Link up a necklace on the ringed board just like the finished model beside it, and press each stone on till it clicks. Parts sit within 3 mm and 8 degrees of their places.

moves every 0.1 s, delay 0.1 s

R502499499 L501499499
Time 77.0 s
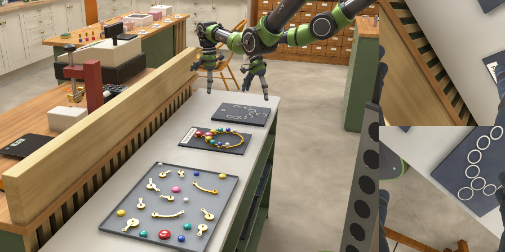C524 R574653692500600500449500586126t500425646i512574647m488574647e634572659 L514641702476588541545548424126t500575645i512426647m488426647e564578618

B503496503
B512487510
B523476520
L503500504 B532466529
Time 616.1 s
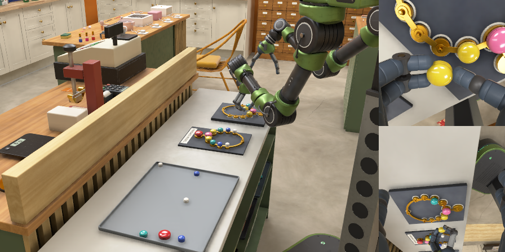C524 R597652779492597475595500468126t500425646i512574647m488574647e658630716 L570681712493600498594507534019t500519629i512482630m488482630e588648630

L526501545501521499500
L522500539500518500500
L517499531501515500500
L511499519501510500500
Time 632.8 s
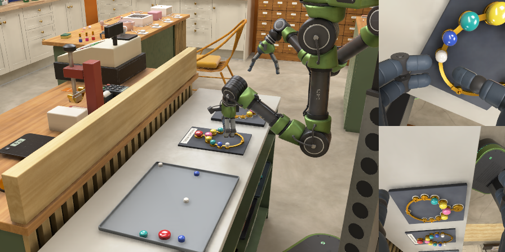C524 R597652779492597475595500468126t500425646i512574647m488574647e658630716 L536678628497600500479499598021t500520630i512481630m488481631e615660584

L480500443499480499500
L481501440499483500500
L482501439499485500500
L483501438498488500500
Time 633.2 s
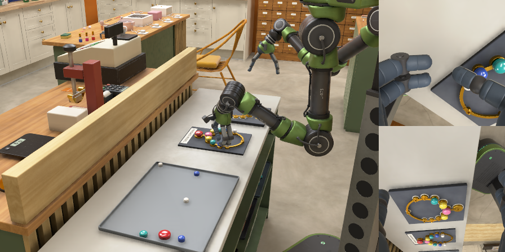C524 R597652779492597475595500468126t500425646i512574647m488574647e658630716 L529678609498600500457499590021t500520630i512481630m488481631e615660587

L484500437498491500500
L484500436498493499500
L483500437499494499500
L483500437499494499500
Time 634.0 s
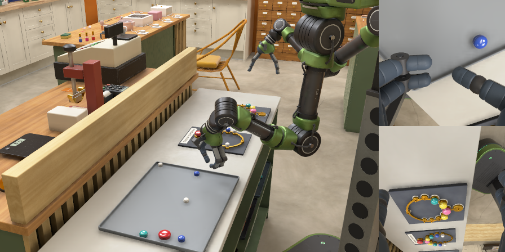C524 R597652778492597475595500468126t500425646i512574647m488574647e658630716 L518678565500600499441501581021t500520630i512481630m488481631e598660583

L484498438499494499500
L484499438499494500500
L484501438499494500500
L484503437499494500500
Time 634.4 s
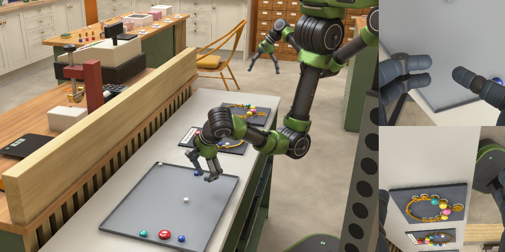C524 R597652778492597475595500468126t500425646i512574647m488574647e658630716 L512678544501600499435502576021t500520630i512481630m488481631e587657574

L483504437499494500500
L483504437500494500500
L483505437500494500500
L483507437500494500500
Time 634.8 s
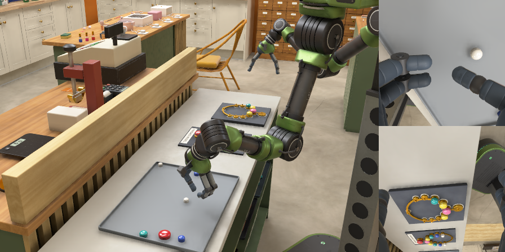C524 R597652778492597475595500468126t500425646i512574647m488574647e658630716 L506680522501600499430502571021t500520630i512481630m488481631e578652561

L482509438499494500500
L482510441499494500500
L483509445499494501500
L486507454499495501500
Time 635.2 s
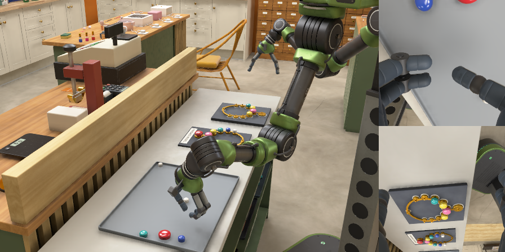C524 R597652778492597475595500468126t500425646i512574647m488574647e658630716 L500683500502600499425502566021t500520630i512481630m488481631e569644548

L489505464499496501500
L494504477
L497502487
L500501494
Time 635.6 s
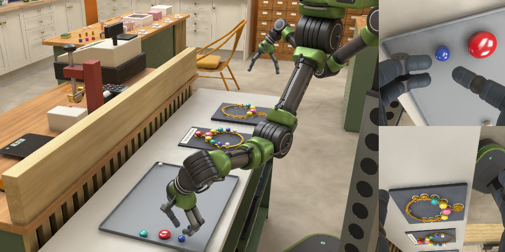C524 R597652778492597475595500468126t500425646i512574647m488574647e658630717 L496686488502600499422502563021t500520630i512481630m488481631e566638542

hold
hold
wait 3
L502499501
L502499502
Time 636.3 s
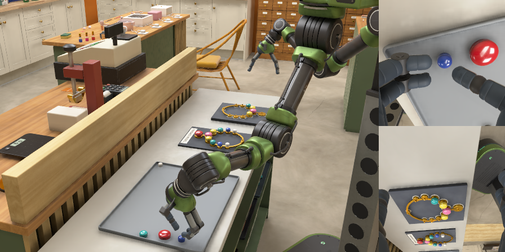C524 R597652778492597475595500468126t500425646i512574647m488574647e658630716 L496686487502600499422502563021t500520630i512481630m488481631e566638541

hold
hold
hold
hold
L500500501
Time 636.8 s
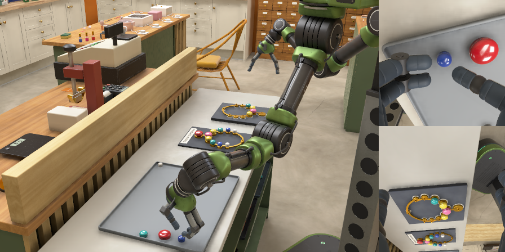C524 R597652778492597475595500468126t500425646i512574647m488574647e658630716 L496686488502600499422502563021t500520630i512481630m488481631e566638542

L499501503
L499503503
L500505502
L501506500
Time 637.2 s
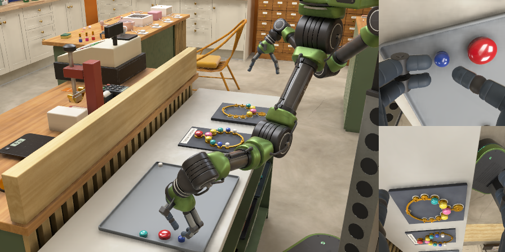C524 R597652778492597475595500468126t500425646i512574647m488574647e658630716 L495687489502600499422502563021t500520630i512481630m488481631e566638542

L502506500
L502506500
L502506500
L502506500
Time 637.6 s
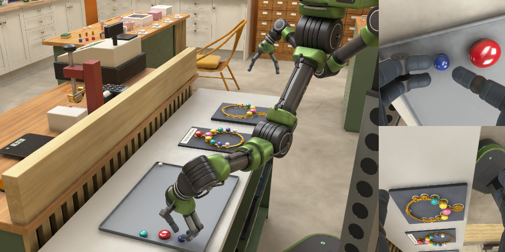C524 R597652778492597475595500468126t500425646i512574647m488574647e658630716 L495690489502600499422502563021t500520630i512481630m488481631e566639542

L501506500
L501506500
L501506500
L502505500
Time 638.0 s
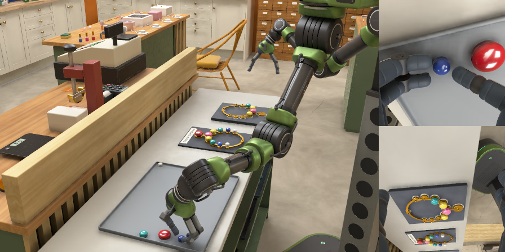C524 R597652778492597475595500468126t500425646i512574647m488574647e658630716 L495692489502600499422502562021t500520630i512481630m488481631e566639543

L502505500
L501503500
L501502500
L501501500
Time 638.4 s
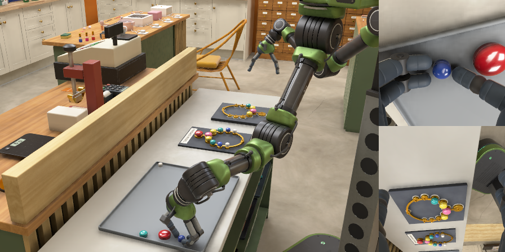C524 R597652778492597475595500468126t500425646i512574647m488574647e658630716 L495694489501600499422502563021t500520629i512481630m488481631e566639543

hold
L501502500
hold
L501499500
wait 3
